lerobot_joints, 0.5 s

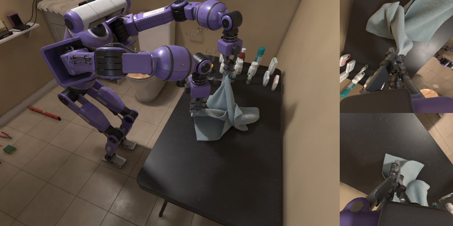R joints 144 55 -111 83 -66 71 21, 687 -79 177, 6 1 -100, -48 88 -2, 0. L joints 135 58 -86 63 101 -89 -12, 768 163 264, 14 -1 -99, -72 -69 -10, 0. Torso joints 305. Camera 811 -735 833, -26 64 -72, 93 38 0
{"right_j1.pos": 144.5, "right_j2.pos": 55.4, "right_j3.pos": -110.9, "right_j4.pos": 83.2, "right_j5.pos": -65.8, "right_j6.pos": 71.4, "right_j7.pos": 21.3, "right_grip.pos": 0, "left_j1.pos": 134.7, "left_j2.pos": 57.9, "left_j3.pos": -86.1, "left_j4.pos": 63.1, "left_j5.pos": 100.6, "left_j6.pos": -89.3, "left_j7.pos": -12.0, "left_grip.pos": 0, "t1.pos": 304.6}

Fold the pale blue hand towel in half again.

{"right_j1.pos": 150.4, "right_j2.pos": 63.6, "right_j3.pos": -107.7, "right_j4.pos": 82.6, "right_j5.pos": -68.1, "right_j6.pos": 78.7, "right_j7.pos": 1.4, "right_grip.pos": 1, "left_j1.pos": 139.3, "left_j2.pos": 61.2, "left_j3.pos": -85.5, "left_j4.pos": 64.1, "left_j5.pos": 98.7, "left_j6.pos": -89.3, "left_j7.pos": -20.8, "left_grip.pos": 2, "t1.pos": 305.1}
